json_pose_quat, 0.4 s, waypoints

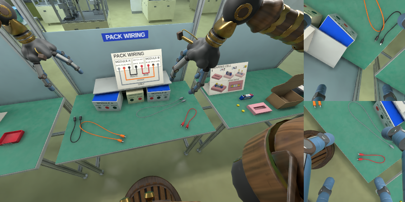R 512 -255 558, 26 22 -94, 16 -97 -19, 125, tips 0 -65 187, 80 0 185, 0 80 185, -80 0 185. L 725 368 514, 8 -14 -99, -97 22 -11, 195, tips 0 110 179, 110 0 179, 0 -110 179, -110 0 179. Base. Head -11 49. Camera 113 -15 888, 64 -13 -76, -20 -98 0
{"right": {"position": [0.512, -0.255, 0.558], "rotation": [0.105, -0.983, -0.067, -0.137], "gripper": 0.125, "thumb": [0.000, -0.065, 0.187], "index": [0.080, 0.000, 0.185], "middle": [0.000, 0.080, 0.185], "ring": [-0.080, 0.000, 0.185]}, "left": {"position": [0.725, 0.368, 0.514], "rotation": [0.011, 0.621, -0.780, 0.081], "gripper": 0.195, "thumb": [0.000, 0.110, 0.179], "index": [0.110, 0.000, 0.179], "middle": [0.000, -0.110, 0.179], "ring": [-0.110, 0.000, 0.179]}, "base": [0.000, 0.000, 0.000], "head": [-0.199, 0.859]}

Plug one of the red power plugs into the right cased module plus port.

{"right": {"gripper": 0.045, "thumb": [0.000, -0.008, 0.165], "index": [0.050, 0.000, 0.183], "middle": [0.000, 0.050, 0.183], "ring": [-0.050, 0.000, 0.183]}}
